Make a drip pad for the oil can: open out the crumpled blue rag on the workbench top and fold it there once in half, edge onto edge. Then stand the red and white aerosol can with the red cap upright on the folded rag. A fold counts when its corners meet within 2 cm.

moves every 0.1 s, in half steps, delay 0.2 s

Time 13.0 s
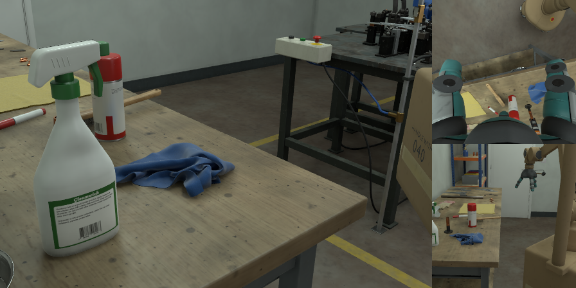C523 R530513535500600500491500400133t500420620i570540620m430540620e616429476

hold
R500502500
R500512500e500512500
R500524500e501526498
R501534498e501536498
R501542498e500540500
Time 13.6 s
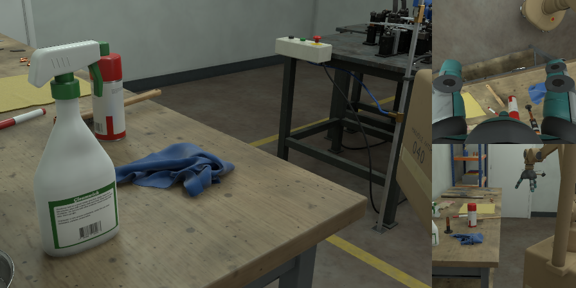C523 R530515535500600500491500400133t500420620i570540620m430540620e616430476

R500550500e496542502
R500546500e497542501
R500540500e500542500
R500538500e500542500
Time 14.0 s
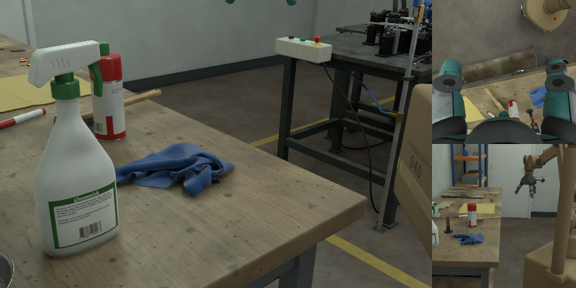C523 R530525535500600500491500400133t500420620i570540620m430540620e616439477

R500540500e500540500
R502542501e500540500
R503542499e500540500
R501538498e501540498
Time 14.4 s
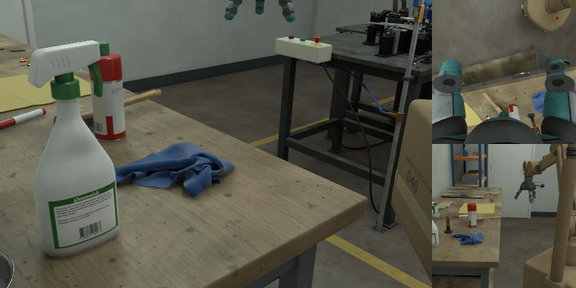C523 R530534535500600500491500400133t500420620i570540620m430540620e615448477

R500536500e500540500
R500538500e500540500
R500540500e500540500
R500538500e500540500
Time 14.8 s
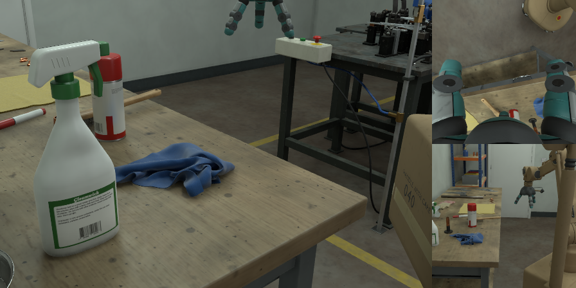C523 R530543535500600500491500400133t500420620i570540620m430540620e616457477

R500538500e500540500
R500538500e500540500
R500536500e501540498
R500530500e504540498
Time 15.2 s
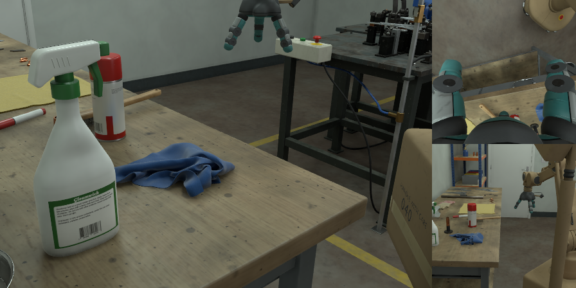C523 R530552535500600500491500400133t500420620i570540620m430540620e616466477

R501518498e504528498
R503506499
hold
hold
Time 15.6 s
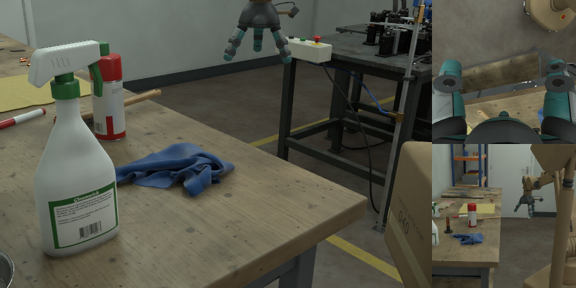C523 R530557535500600500491500400133t500420620i570540620m430540620e616474476

hold
hold
R492506464500496500500t500502500i498499500m502499500
R484514428500492500500t500506500i495497500m505497500
R482514413500492500500t500509500i493496500m507496500
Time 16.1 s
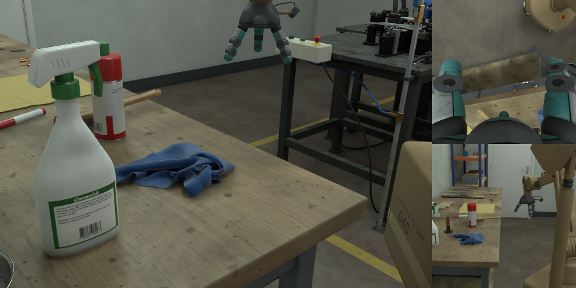C523 R530557535500600500491500400133t500420620i570540620m430540620e616474476

R484514417500492500500t500510499i492495499m508495499
R484514417500490500500t500510499i491495499m509495499
R484516414500490500500t500511500i491495500m509495500
R483514416498492499500t500511500i491495500m509495500
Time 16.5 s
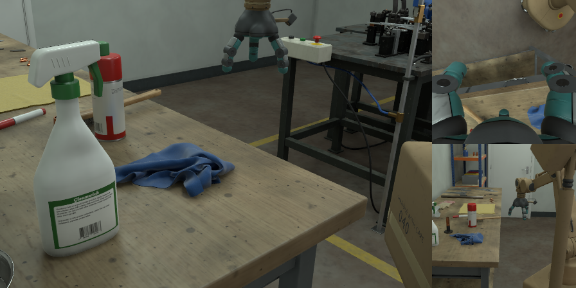C523 R527560518500600500497500400123t500428620i562536620m438536620e617472471

R484514417497492501500t500512500i490494500m510494500
R484514417499492502500t500512500i490494500m510494500
R483514416500492500500t500512500i490494500m510494500
R483516416498490499500t500512500i490494500m510494500
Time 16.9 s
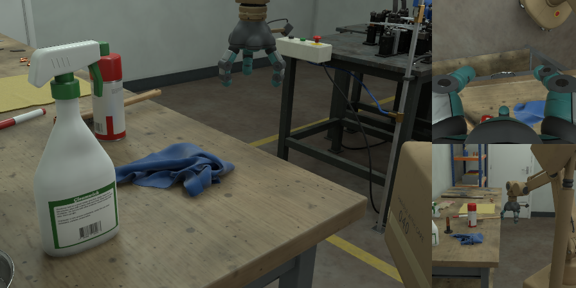C523 R523564499500600500503500400098t500441620i552530620m448530620e617471466

R481516417497490501500t500512500i490494500m510494500
R484514417499492502500t500512500i490494500m510494500
R484514417500492500500t500512500i489494500m511494500
R483514416498490499500t500505500i490494500m510494500
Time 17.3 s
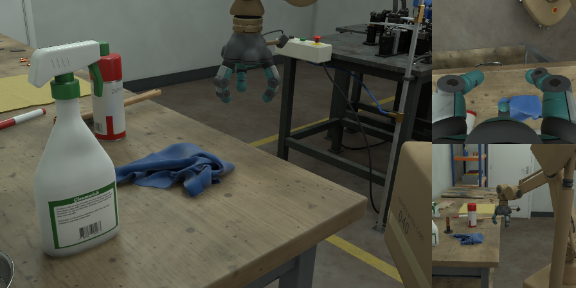C523 R519567480500600500511500401072t500456620i541524620m459524620e615472462

R483514416498490499500t500505500i495497500m505497500
R484514417499492502500t500502499i498499499m502499499
R484514417499492502500t500506498i495497497m505497497
R481514417498492499500t500501500i498499500m502499500
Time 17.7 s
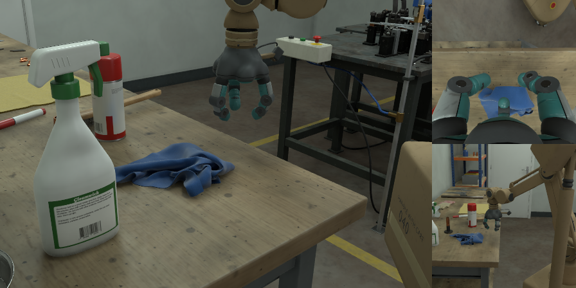C523 R515571462501600500517500402050t500465620i531518620m469518620e612473457

R481514417498492499500t500502500i496498499m504498499
R484514417499492502500t500504498i493496497m507496497
R485512422499492502500t500499501i500500501m500500501
R491508451i502501501m498501501
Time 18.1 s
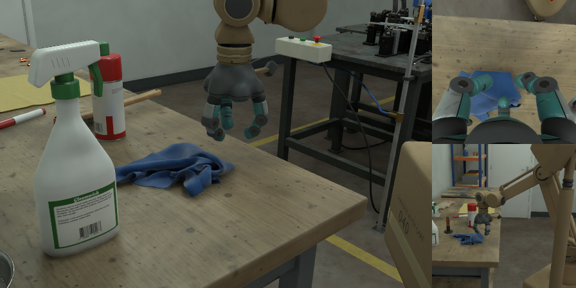C523 R511574443500600500523500403043t500468619i528516619m472516619e607475452

R498502485498498499500
hold
Rt500499500
R500504500
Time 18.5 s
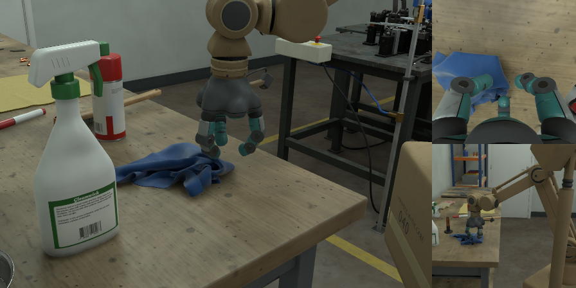C523 R509576432500600500527500404042t500468620i527516619m473516619e604477449

R500526500
R499546502
R499548502
R500536500
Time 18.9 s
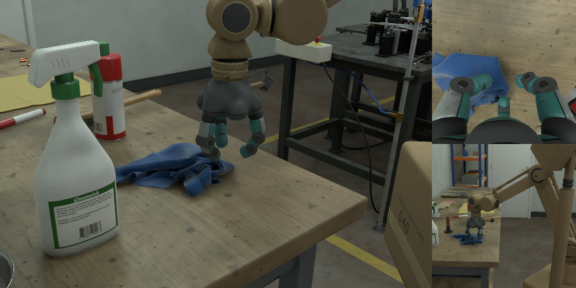C523 R509578432500600500527500404044t500467620i528516619m472516619e602477449

R503518499
hold
R500500500
hold
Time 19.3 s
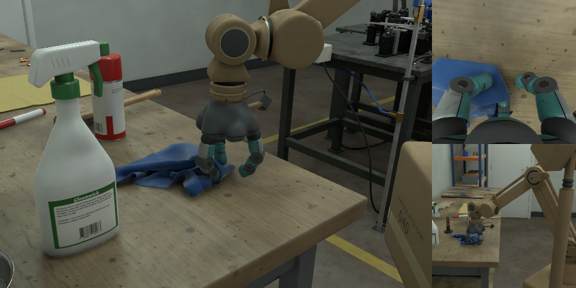C523 R509586432500600500527500404044t500467620i528516619m472516619e599480448

Rt500502500i499499500m501499500
Rt500505500i496498500m504498500
Rt500505500
Rt500506500i496498500m504498500
Rt500506500i496498500m504498500
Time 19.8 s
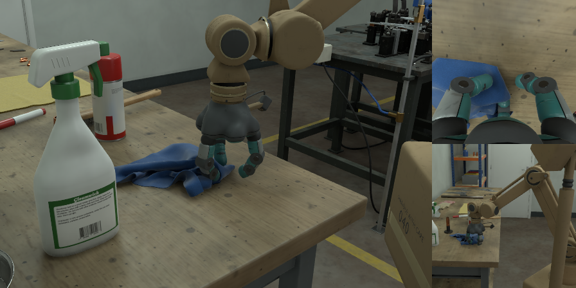C523 R509586432500600500527500404042t500469620i527516619m473516619e598480448

Rt500506500i496498500m504498500
Rt500506500i496498500m504498500
Rt500506500i496497500m504497500
Rt500506500i496497500m504497500
